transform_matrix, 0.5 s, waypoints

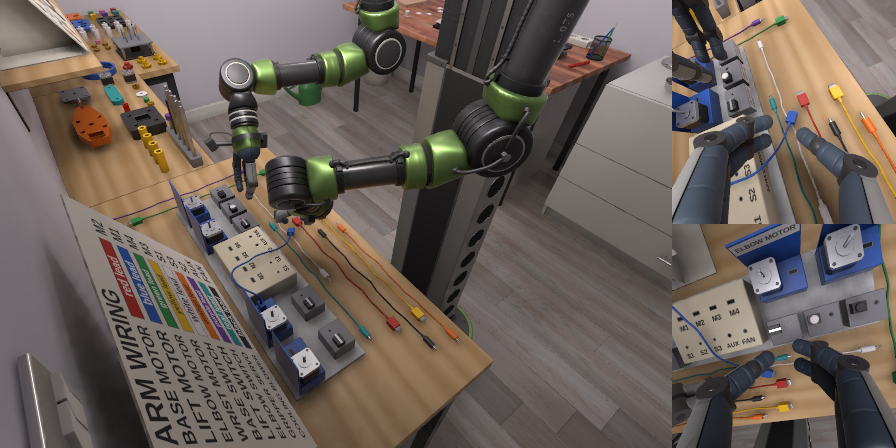R 405 -190 928, 18 8 -98, -18 -98 -12, 20, tips 0 -19 146, 12 18 147, -12 18 147. L 349 -73 900, -3 -62 -78, -88 39 -28, 26, tips 0 22 145, 12 -20 146, -12 -20 146. Base. Camera 663 497 1502, -43 -57 -70, -81 59 2
right matrix: 0.968 -0.181 0.176 0.405 -0.198 -0.977 0.084 -0.190 0.157 -0.116 -0.981 0.928; gripper: 0.020; thumb: 0.000 -0.019 0.146; index: 0.012 0.018 0.147; middle: -0.012 0.018 0.147
left matrix: -0.480 -0.877 -0.031 0.349 -0.680 0.394 -0.619 -0.073 0.555 -0.276 -0.785 0.900; gripper: 0.026; thumb: 0.000 0.022 0.145; index: 0.012 -0.020 0.146; middle: -0.012 -0.020 0.146
base: 0.000 0.000 0.000

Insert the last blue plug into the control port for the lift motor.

right matrix: 0.968 -0.180 0.176 0.405 -0.197 -0.977 0.084 -0.190 0.157 -0.116 -0.981 0.928; index: 0.012 0.018 0.146
left matrix: -0.594 -0.789 -0.157 0.346 -0.568 0.549 -0.613 -0.089 0.570 -0.275 -0.775 0.860; thumb: 0.000 0.023 0.145; index: 0.012 -0.021 0.146; middle: -0.012 -0.021 0.146
